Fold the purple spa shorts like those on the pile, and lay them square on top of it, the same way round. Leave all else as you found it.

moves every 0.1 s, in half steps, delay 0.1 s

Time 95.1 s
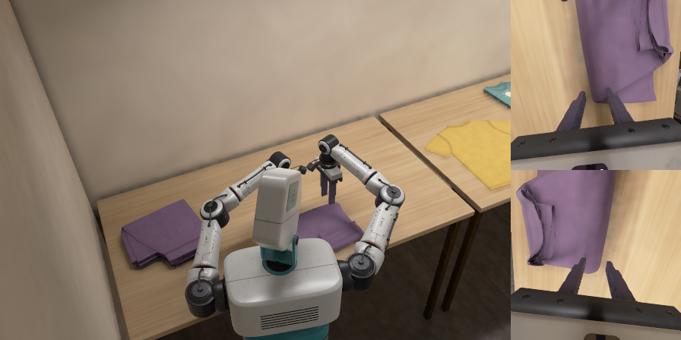C541 R550856604503600494458507590046e595805550 L506856584505600495542493409046e445804539

R498534500494502497500 L500532502494500499500
R498530500496500498500 L500532502
R500526500 L500528502498500500500
R500524502498500500500 L500524502
R502520502 L500520500498500500500
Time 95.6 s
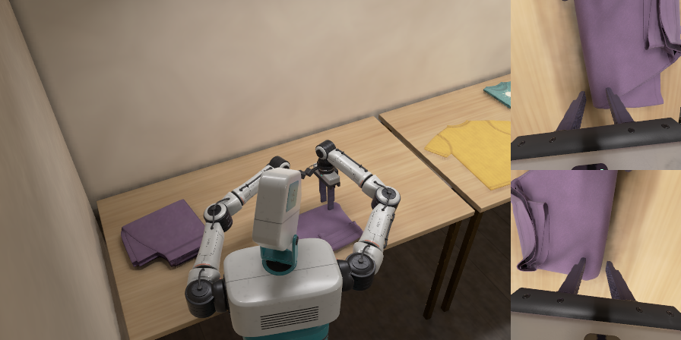C541 R549865604505599489459512590046e592809552 L506865584505599489542488410046e448810540

R500518500 L500516500498500500500
L500508500498500500500
hold
R500500500 L500500500
hold
hold
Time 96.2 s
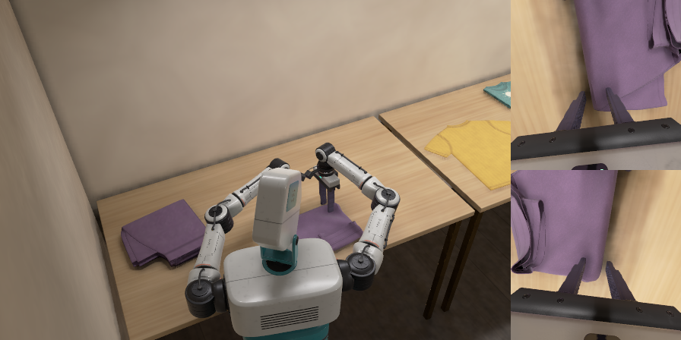C541 R550867604505599489459512590046e592810552 L506868584506599488542487410046e449811540

L500502500
R500508500 L500508500
R502514500 L500514498
R502514500 L500514498
R500510498 L500510500
R500510498498500498500 L500508500
